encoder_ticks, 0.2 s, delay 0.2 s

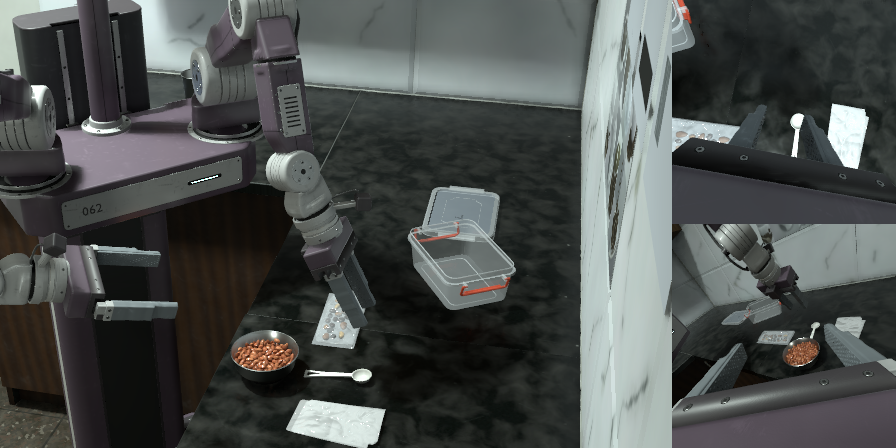R joints 30 53 118 68 77 18, 387 -100 211, 17 95 -28, 96 -22 -15, 110. L joints -10 43 116 100 -20 129, 488 202 111, 34 29 -90, 68 -74 2, 50. Torso joints 755. Camera 1590 -568 1036, -73 47 -49, 54 84 1
2384,2653,3385,2826,2927,2252,110,1935,2537,3364,3185,1818,3519,50,755

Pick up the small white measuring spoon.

2384,2653,3385,2826,2928,2251,110,1752,2656,3289,3185,1668,3734,50,755
